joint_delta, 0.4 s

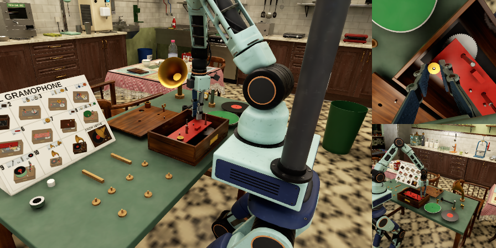R joints 4 38 -41 114 38 42 51, 382 -267 93, 0 0 -100, -87 49 0, 25. Torso joints 354. Base. Camera -115 661 530, 46 -78 -42, -85 -52 3

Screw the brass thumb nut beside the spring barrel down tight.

R441536422501571531806476 B500500500
